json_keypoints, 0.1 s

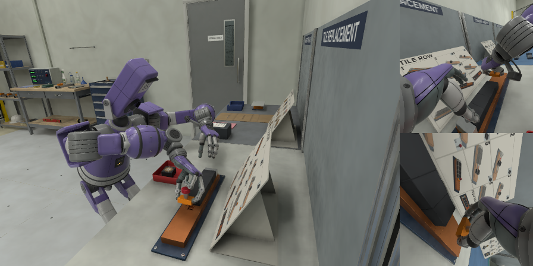R 603 -77 87, 23 -62 -75, 94 33 2, 44, tips 16 16 124, 24 75 125, 6 75 126, -10 43 55. L 514 136 138, 20 -50 -84, -88 29 -38, 86, tips 15 4 124, 24 -97 126, 7 -97 125, -10 -40 66. Base. Camera 1081 -535 561, -62 70 -35, 76 65 -5
{"right": {"points": [575.0, -2.5, 177.5, 572.6, -87.3, 86.7, 633.3, -65.9, 88.0], "thumb": [15.5, 15.7, 124.5], "index": [24.5, 75.0, 125.0], "middle": [6.4, 75.2, 125.6], "ring": [-10.1, 43.5, 55.5]}, "left": {"points": [490.1, 195.7, 239.0, 467.2, 151.6, 117.6, 560.5, 120.6, 157.6], "thumb": [14.6, 3.9, 124.5], "index": [23.7, -97.1, 125.8], "middle": [6.7, -97.4, 125.4], "ring": [-9.8, -40.4, 65.7]}, "base": [0.0, 0.0, 0.000]}

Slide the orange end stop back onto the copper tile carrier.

{"right": {"points": [575.1, -1.8, 176.7, 579.7, -82.3, 84.5, 626.4, -65.9, 85.8], "thumb": [17.6, 40.9, 119.4], "index": [22.7, 61.3, 122.3], "middle": [5.8, 63.7, 121.6]}, "left": {"points": [490.3, 195.6, 239.2, 467.2, 151.5, 117.8, 560.6, 120.6, 157.7], "thumb": [14.7, 3.8, 124.5], "index": [23.7, -97.0, 125.9], "middle": [6.7, -97.6, 125.4], "ring": [-9.8, -40.5, 65.2]}, "base": [-0.1, 0.1, 0.000]}
